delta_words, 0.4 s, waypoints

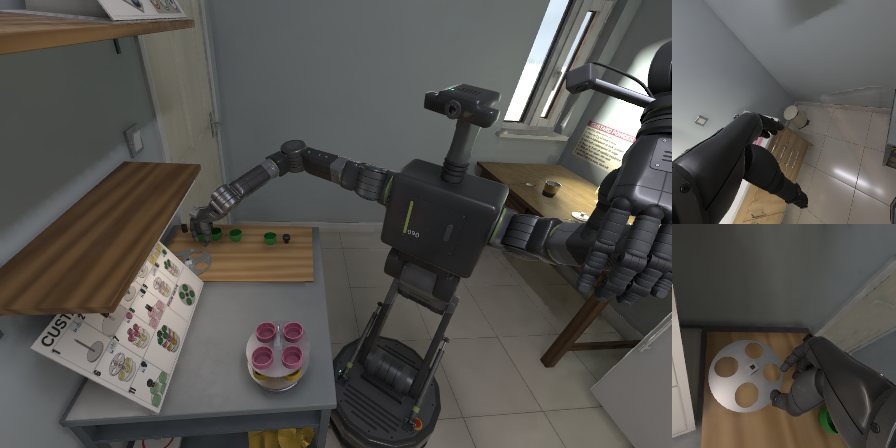R -414 691 856, -9 99 -14, -84 0 54, 19, tips 15 23 124, 16 70 125, 7 44 74, -10 40 66, -21 39 59. L 316 203 274, 0 100 0, 56 0 83, 96, tips 15 12 123, 21 -106 124, 4 -106 125, -13 -107 122, -28 -104 102. Base. Camera 783, 5 56 83, 100 -9 0

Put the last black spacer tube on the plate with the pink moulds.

R left 94 down 8 away 122 tipnear 5 cw 1 tipleft 4 open 3t500498500i500503500m500500500r500499500l500500501 L right 0 B500500500
